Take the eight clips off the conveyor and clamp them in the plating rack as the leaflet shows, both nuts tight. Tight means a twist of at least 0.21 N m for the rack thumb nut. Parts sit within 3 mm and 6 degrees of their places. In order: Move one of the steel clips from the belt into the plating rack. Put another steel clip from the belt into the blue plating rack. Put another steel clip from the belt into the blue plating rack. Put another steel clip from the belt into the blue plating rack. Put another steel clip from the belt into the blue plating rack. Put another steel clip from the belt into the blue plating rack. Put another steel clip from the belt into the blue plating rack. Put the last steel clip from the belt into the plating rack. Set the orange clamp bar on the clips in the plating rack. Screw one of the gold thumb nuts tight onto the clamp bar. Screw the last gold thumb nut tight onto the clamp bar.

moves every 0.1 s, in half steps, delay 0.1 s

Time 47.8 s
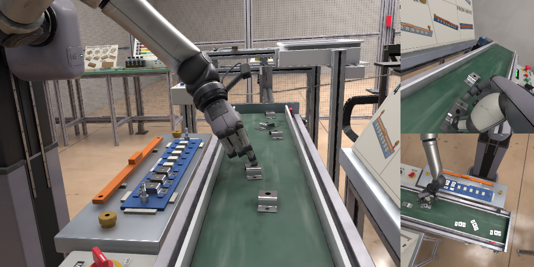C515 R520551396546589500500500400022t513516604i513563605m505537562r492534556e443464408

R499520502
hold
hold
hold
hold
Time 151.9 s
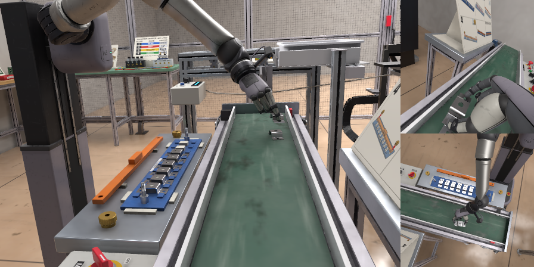C515 R542544452548588500500500400031t513510605i512570605m505538553r491536547e461461472

hold
R497498503499502498500
R497498505499504498500
hold
hold
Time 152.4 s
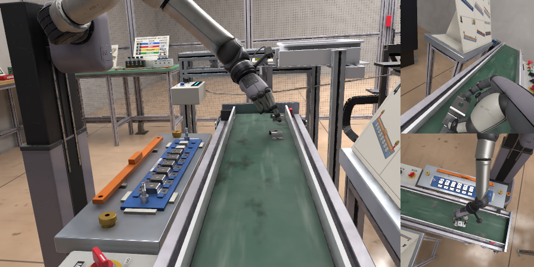C515 R542544452548588500499500400031t513510605i512570605m505538553r491536547e461461473

hold
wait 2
R497496503500498500500
hold
hold
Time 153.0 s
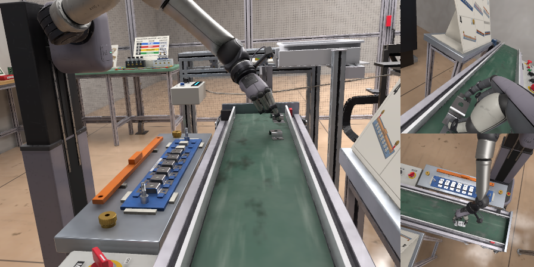C515 R542544453548588500499500400031t513510605i512570605m505538553r491536547e461461473

hold
R501498502498498501500
hold
hold
R498498501500498500500
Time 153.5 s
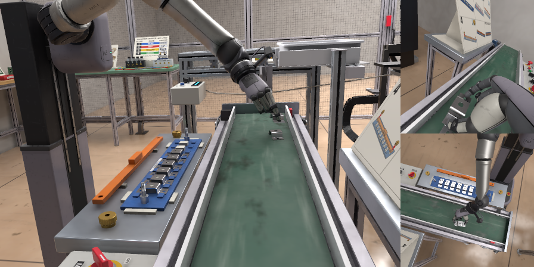C515 R542544452548588500500500400031t513510605i512570605m505538553r491536547e461461473

hold
hold
R499496502
hold
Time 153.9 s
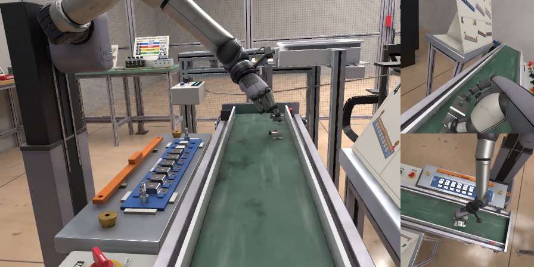C515 R542544452548588500501500400031t513510605i512570605m505538553r491536547e461461472

R499496502500502500500
hold
R499498502500502500500
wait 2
R497498505
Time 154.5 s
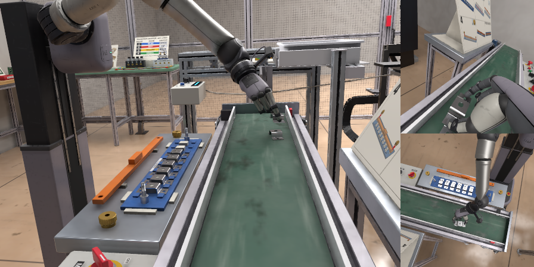C515 R542544452548588500500500400031t513510605i512570605m505538553r491536547e461461473

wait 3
R499496502
hold
hold
R499498502500496500500
hold
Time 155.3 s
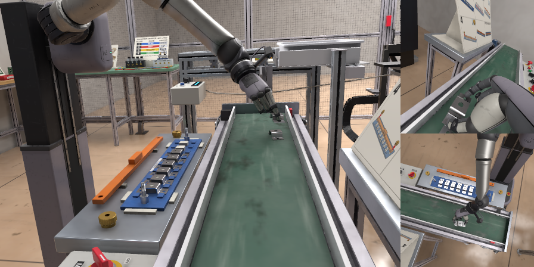C515 R542544453548588500500500400031t513510605i512570605m505538553r491536547e461461473

R499498502500496500500
R499496502
hold
hold
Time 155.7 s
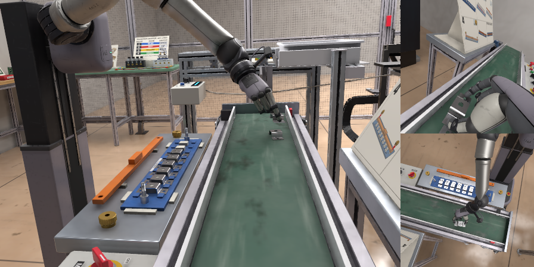C515 R542544453548588501502500400031t513510605i512570605m505538553r491536547e461461472

hold
R499498502499504498500
R499498502499506498500
R499498502500506500500
hold
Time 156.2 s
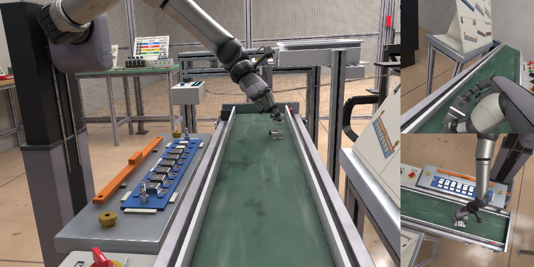C515 R542544452548588500500500400031t513510605i512570605m505538553r491536547e461461473

hold
hold
R496498501
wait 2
R499498502498498501500
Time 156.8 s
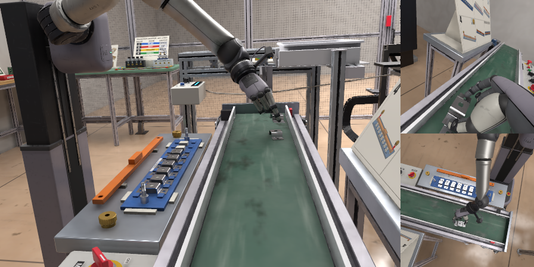C515 R542544452548588500499500400031t513510605i512570605m505538553r491536547e461461473

hold
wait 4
R499496504
R501496504501500498500
hold
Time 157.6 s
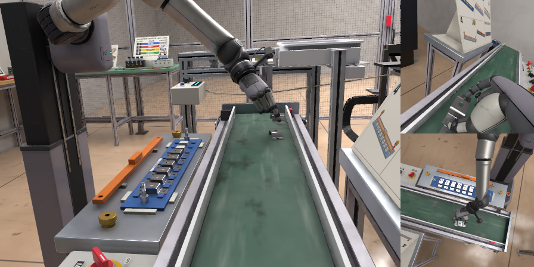C515 R542544452548588499500499400031t513510605i512570605m505538553r491536547e461461473

hold
hold
R496498501
R496498501498502501500
hold
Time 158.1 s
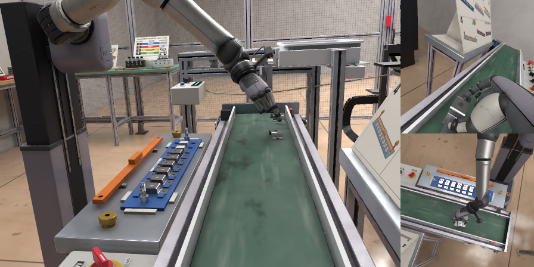C515 R542544452549587500500500400031t513510605i512570605m505538553r491536547e461461473

hold
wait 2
R497496503501498502500
hold
hold
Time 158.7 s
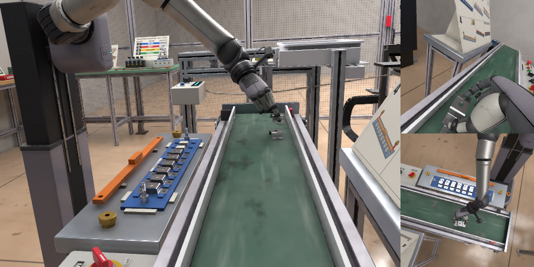C515 R542544452548588499499500400031t513510605i512570605m505538553r491536547e461461473

hold
R499498504
R499498504499498498500
hold
hold
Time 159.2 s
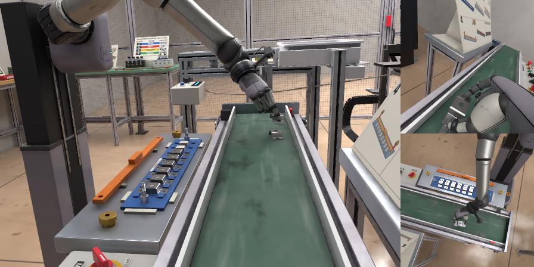C515 R542544453548588500500500400031t513510605i512570605m505538553r491536547e461461473

R499498502500500500500
hold
hold
R498496501
R500496500
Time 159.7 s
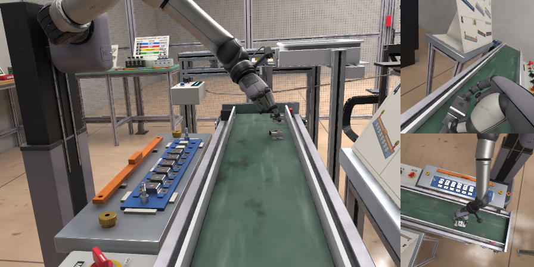C515 R542544453548588500500500400031t513510605i512570605m505538553r491536547e461461473

hold
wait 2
R497498503
R497498503500502500500
hold
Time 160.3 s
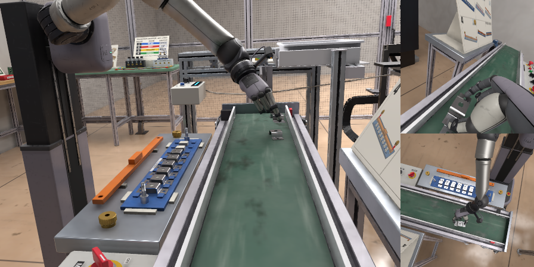C515 R542544452548588500500500400031t513510605i512570605m505538553r491536547e461461472

hold
hold
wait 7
R499498502498502499500
hold
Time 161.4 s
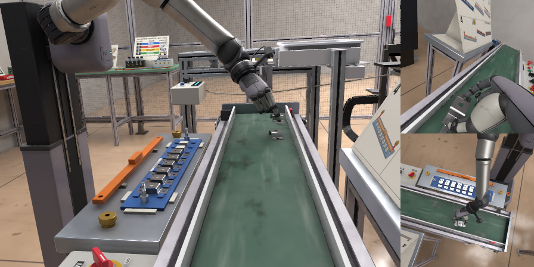C515 R542544452548588500500500400031t513510605i512570605m505538553r491536547e461461473

hold
R499498502500500500500
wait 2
R497496503
R497496503500498500500
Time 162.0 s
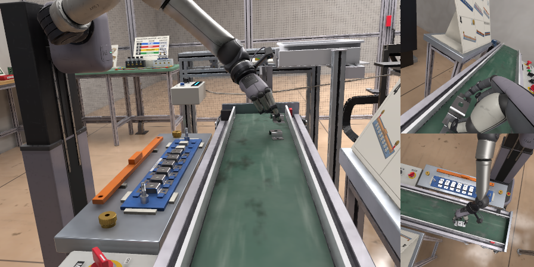C515 R542544452548588499499499400031t513510605i512570605m505538553r491536547e461462473

hold
hold
R499496502500496500500
hold
